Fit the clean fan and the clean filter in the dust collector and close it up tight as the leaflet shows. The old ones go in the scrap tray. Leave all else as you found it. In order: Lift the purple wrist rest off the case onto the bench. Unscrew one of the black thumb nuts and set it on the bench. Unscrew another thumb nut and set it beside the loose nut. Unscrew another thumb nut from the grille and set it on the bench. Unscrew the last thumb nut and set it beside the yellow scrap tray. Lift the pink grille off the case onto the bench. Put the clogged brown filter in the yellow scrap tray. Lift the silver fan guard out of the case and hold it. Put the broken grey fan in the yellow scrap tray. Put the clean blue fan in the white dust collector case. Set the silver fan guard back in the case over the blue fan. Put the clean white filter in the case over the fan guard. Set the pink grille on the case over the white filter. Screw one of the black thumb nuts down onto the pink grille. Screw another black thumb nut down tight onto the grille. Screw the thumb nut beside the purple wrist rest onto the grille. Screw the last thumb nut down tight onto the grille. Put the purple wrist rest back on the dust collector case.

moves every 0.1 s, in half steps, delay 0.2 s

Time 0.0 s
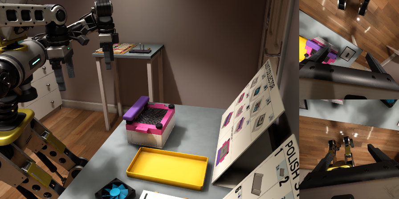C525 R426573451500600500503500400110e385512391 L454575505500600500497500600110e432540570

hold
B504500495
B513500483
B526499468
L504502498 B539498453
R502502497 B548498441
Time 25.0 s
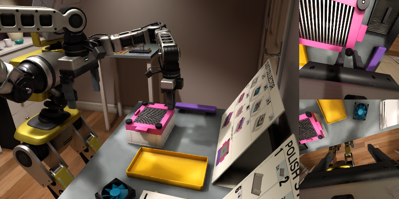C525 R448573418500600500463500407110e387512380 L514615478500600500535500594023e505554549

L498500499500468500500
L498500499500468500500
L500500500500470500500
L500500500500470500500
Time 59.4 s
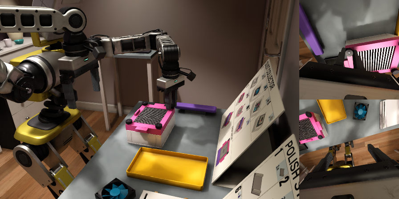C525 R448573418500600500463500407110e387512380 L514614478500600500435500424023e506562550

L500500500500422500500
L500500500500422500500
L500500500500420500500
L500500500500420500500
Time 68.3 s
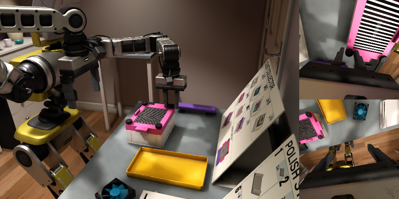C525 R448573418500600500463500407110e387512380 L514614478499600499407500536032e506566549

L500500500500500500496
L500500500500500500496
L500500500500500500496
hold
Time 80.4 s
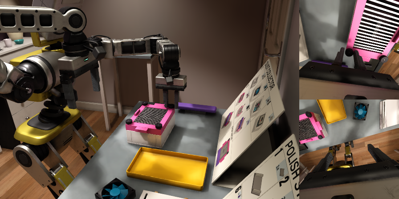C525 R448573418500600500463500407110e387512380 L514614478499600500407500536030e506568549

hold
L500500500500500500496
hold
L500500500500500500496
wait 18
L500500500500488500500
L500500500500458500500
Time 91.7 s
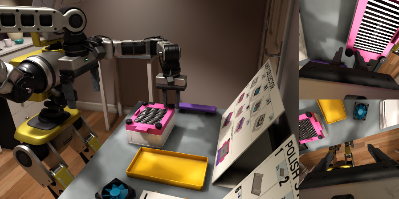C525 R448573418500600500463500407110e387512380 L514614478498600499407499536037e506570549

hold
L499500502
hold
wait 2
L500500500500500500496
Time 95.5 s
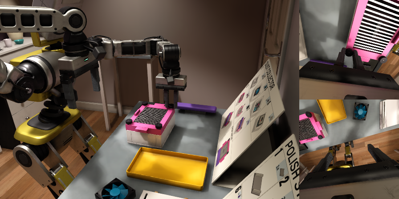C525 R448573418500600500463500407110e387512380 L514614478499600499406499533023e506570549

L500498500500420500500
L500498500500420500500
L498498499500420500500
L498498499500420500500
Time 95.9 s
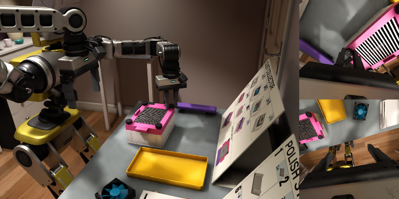C525 R448573418500600500463500407110e387512380 L514614478499600499404499472023e506571549

L498498499500422500500
L498498499500422500500
L498498499500420500500
L498498499499420502500
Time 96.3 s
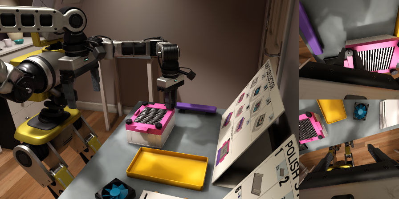C525 R449573418500600500463500407110e387512380 L514614478500600498437499423023e506572549

L500498500499422502500
L500500500502422501500
L500502500502420501500
L500500500500420500500
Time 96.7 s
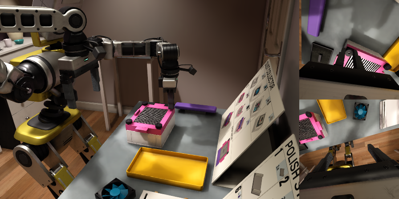C525 R448573418500600500463500407110e387512380 L514614478500600498491498400023e506572549

L500500500500422500500
L500500500500422500500
L500500500500420500500
L500500500499420502500
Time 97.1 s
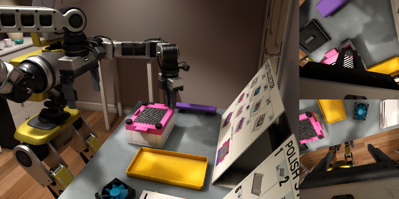C525 R448573418500600500463500407110e387512380 L514614478501600499549499413023e506573549

L500500500499420502500
L500500500502434501500
L500500500502464501500
hold
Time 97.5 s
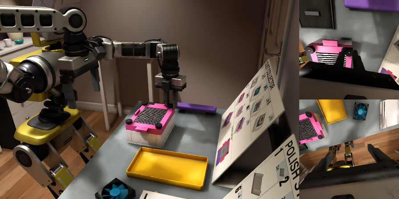C525 R448573418500600500463500407110e387512380 L514614478501600500589499455023e506574548

hold
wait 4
L500498500
hold
L498496499
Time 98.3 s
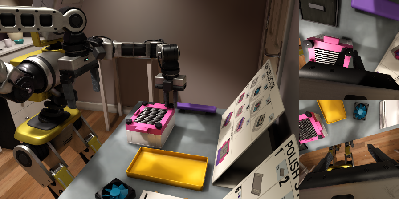C525 R448573418500600500463500407110e387512380 L514614478500600500593500464023e506574548

hold
L500498500
L500498500
hold
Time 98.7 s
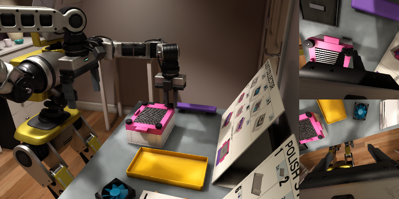C525 R448573418500600500463500407110e387512380 L514613478500600500593500464023e506574548

L500498500
hold
L498498499
hold
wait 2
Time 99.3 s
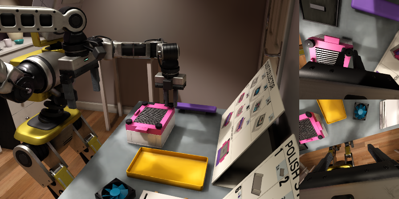C525 R449573418500600500463500407110e387512380 L514613478501600500593500464023e506573548

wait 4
L500502500
L500504500
hold
L498504499
L498504499
hold
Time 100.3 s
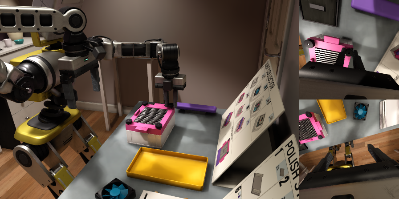C525 R448573418500600500463500407110e387512380 L514613478500600500593500463023e506574548

hold
hold
L500500500500500500514
hold
hold
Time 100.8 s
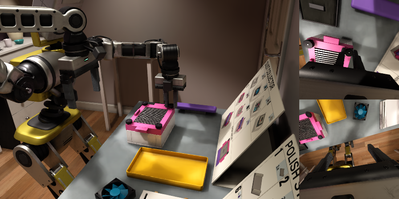C525 R448573418500600500463500407110e387512380 L514614478501600500593500464023e506574548

hold
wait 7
L500500500500510500500
L500500500500534500500
L500500500500554500500
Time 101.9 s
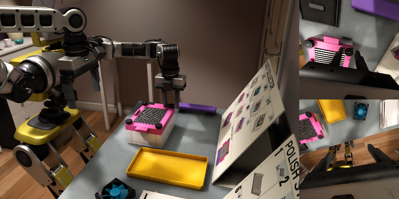C525 R448573418500600500463500407110e387512380 L514614478501600500593500464037e506574548

L500500500500560500500
L500500500500560500500
L500500500500562500500
L500500500500562500500
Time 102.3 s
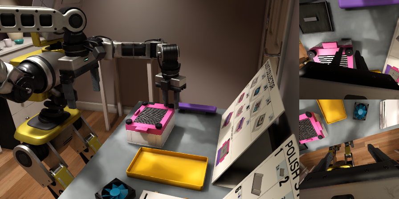C525 R448573418500600500463500407110e387512380 L514614478501600500576500434037e506574548

L502500501498560499500
L502500501498560499500
L500500500500562500500
L499500497500562500500
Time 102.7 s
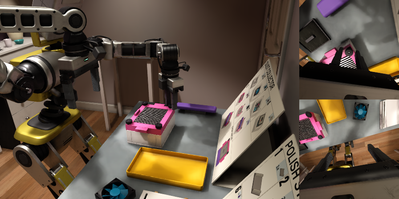C525 R448573418500600500463500407110e387512380 L514614478501600499538499408037e506573548

L499500497500562500500
L500500500500562500500
L500500500500560500500
L502500501500560500500
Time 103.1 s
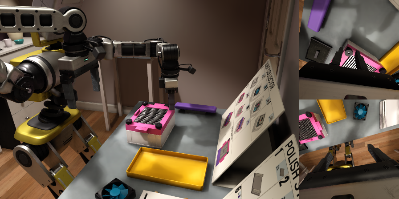C525 R448573418500600500463500407110e387512380 L514614478500600499492499400037e506573549

L500500500498562499500
L500500500498562499500
L500500500501560498500
L500500500501560498500
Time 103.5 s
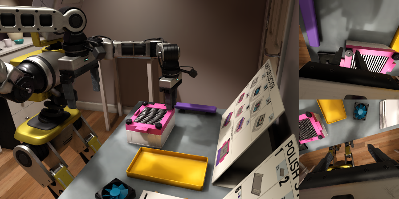C525 R448573418500600500463500407110e387512380 L514614478500600498448499414037e506573549

L500500500500562500500
L499500502500562500500
L500500500500562500500
L500500500500562500500
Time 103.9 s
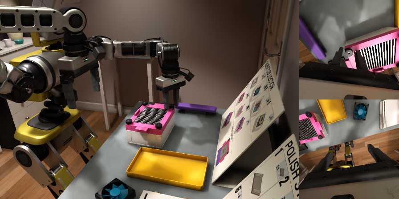C525 R448573418500600500463500407110e387512380 L514614478500600499416499446037e506572549

L500500500500560500500
L500500500500560500500
L500500500500562500500
L500500500500562500500
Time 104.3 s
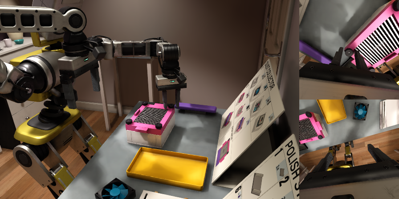C525 R448573418500600500463500407110e387512380 L514614478500600499401499490037e506572549

L500500500500552500500
L500500500500528500500
hold
hold
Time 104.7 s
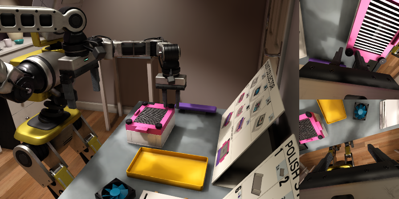C525 R448573418500600500463500407110e387512380 L514614478499600499406499533037e506572549

L498500499
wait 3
L500500500500500500496
hold
L500500500500500500496
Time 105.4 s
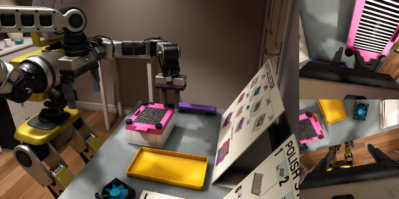C525 R448573418500600500463500407110e387512380 L514614478499600499407499537037e506572549

hold
L500500500500500500496
hold
L500500500500500500496
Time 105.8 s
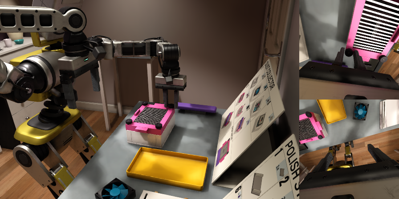C525 R448573418500600500463500407110e387512380 L514614478499600499407499537029e506572549

hold
L500500500500500500496
hold
L500500500500500500496
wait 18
L500500500500488500500
L500500500500456500500
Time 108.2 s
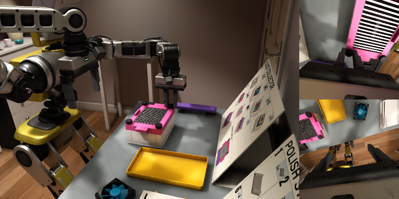C525 R448573418500600500463500407110e387512380 L514614478499600499407500537023e506572549

L500500500500430500500
L502500501499422502500
L500500500499422502500
L500500500500422500500
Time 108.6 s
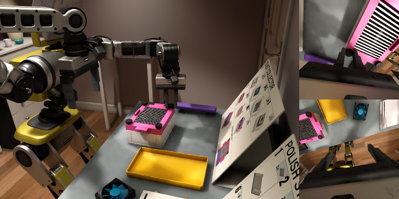C525 R448573418500600500463500407110e387512380 L514614478499600499400500508023e506572549

L500500500500422500500
L500500500500420500500
L500500500502420501500
L500500500502422501500
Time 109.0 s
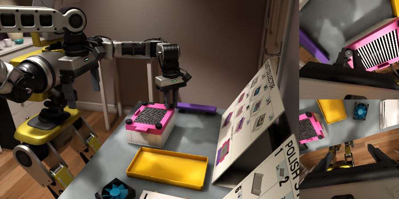C525 R448573418500600500463500407110e387512380 L514614478500600498413499451023e506573549

L500500500500422500500
L500498500500420500500
L500498500500420500500
L500500500500422500500
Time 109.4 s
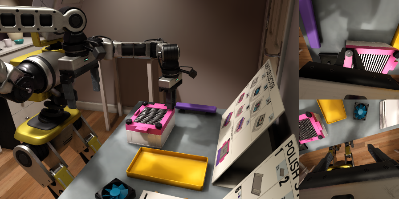C525 R448573418500600500463500407110e387512380 L514614478501600499456499410023e506573549

L499500502500422500500
L499500502499420502500
L500500500499420502500
L500500500502422501500
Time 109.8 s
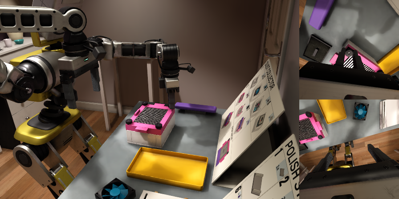C525 R448573418500600500463500407110e387512380 L514614478501600499514499401023e506574548

L500500500502422501500
L500500500500420500500
L499500502500420500500
L499500502500434500500
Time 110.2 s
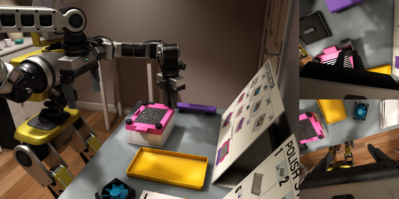C525 R448573418500600500463500407110e387512380 L514614478501600500567500426023e506575548

L500500500500464500500
hold
hold
L500500500500500500500
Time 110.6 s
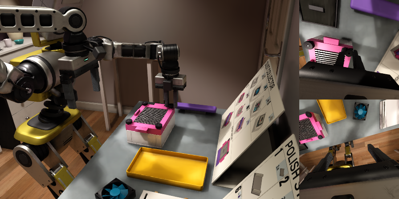C525 R448573418500600500463500407110e387512380 L514614478501600500593499463023e506576548

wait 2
L500498500e502488501
hold
L500498500
L500498500e501488503
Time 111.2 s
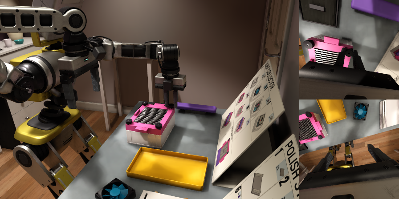C525 R448573418500600500463500407110e387512380 L514614478501600500593499464023e506575548

hold
L500498500
L500498500
hold
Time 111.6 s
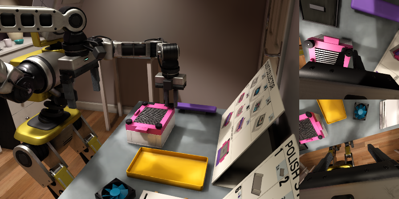C525 R448573418500600500463500407110e387512380 L514613478501600500593499464023e506573548

L500498500
L499498502
hold
hold
